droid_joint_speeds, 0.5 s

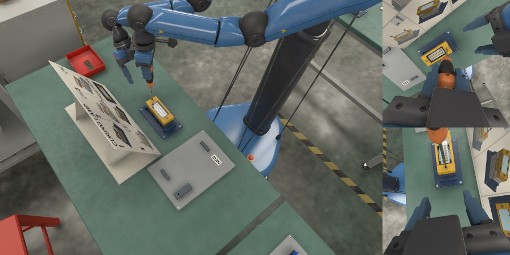R joints 26 21 67 32 -103 -113, 511 -296 952, 0 57 -82, 100 0 0, 68. L joints -44 47 51 0 -98 -2, 521 -202 1072, 0 1 -100, -71 -71 -1, 31. Torso joints 845. Base. Camera 844 347 1824, -35 -34 -88, -76 65 5

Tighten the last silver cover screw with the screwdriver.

[0.00, 0.00, 0.00, 0.00, 0.00, 0.00, 0.28, 0.00, -0.02, 0.04, 0.00, -0.01, -1.00, 1.00, 0.000, 0.000, 0.000, 0.000]
